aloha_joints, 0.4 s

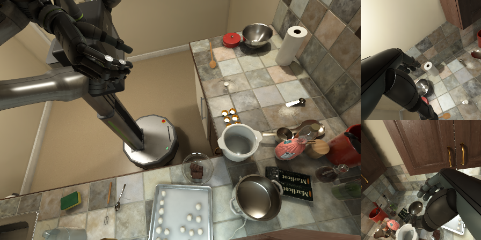R joints 59 145 143 106 -91 150, 306 -449 709, 80 -5 -60, -4 -100 3, 47, tips 18 23 148, 25 87 150, 5 88 149, -15 89 145, -32 90 130. L joints 125 9 28 14 -112 24, 710 -23 803, 0 0 -100, -100 0 0, 114, tips 18 13 147, 25 -124 148, 5 -124 149, -15 -125 145, -33 -123 122. Torso joints 897. Camera 421 -823 992, -3 50 -86, 98 -16 -13
[2.176, 0.158, 0.496, 0.246, -1.960, 0.423, 1.00, 0.018, 0.013, 0.147, 0.025, -0.124, 0.148, 0.005, -0.124, 0.149, -0.015, -0.125, 0.145, -0.033, -0.123, 0.122, 1.031, 2.536, 2.488, 1.843, -1.585, 2.615, 0.41, 0.018, 0.023, 0.148, 0.025, 0.087, 0.150, 0.005, 0.088, 0.149, -0.015, 0.089, 0.145, -0.032, 0.090, 0.130, 0.897]

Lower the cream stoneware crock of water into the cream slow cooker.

[2.176, 0.158, 0.495, 0.246, -1.959, 0.423, 1.00, 0.018, 0.013, 0.147, 0.025, -0.124, 0.148, 0.005, -0.124, 0.149, -0.015, -0.125, 0.145, -0.033, -0.123, 0.122, 1.030, 2.539, 2.485, 1.844, -1.582, 2.612, 0.31, 0.018, 0.029, 0.148, 0.025, 0.083, 0.149, 0.005, 0.085, 0.149, -0.015, 0.086, 0.145, -0.032, 0.088, 0.130, 0.897]
